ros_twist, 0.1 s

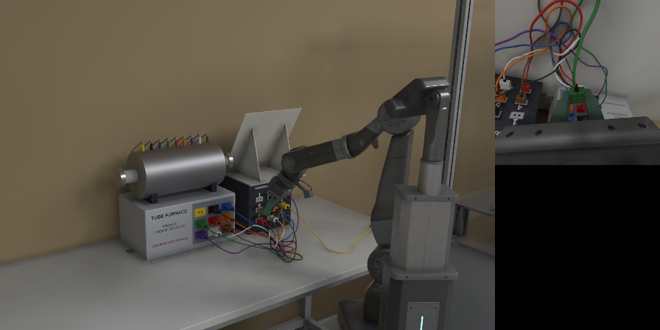R 337 348 168, 23 44 -87, -87 49 2, 24. Base. Camera -1397 473 781, 97 -3 -25, -3 -100 1

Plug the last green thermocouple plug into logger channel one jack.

twist: {linear: {x: 0.267, y: -0.086, z: 0.027}, angular: {x: 0.02, y: -0.03, z: -0.82}}
gripper: {position: 0.000}
cmd_vel: {linear: {x: 0.000, y: 0.000}, angular: {z: 0.00}}
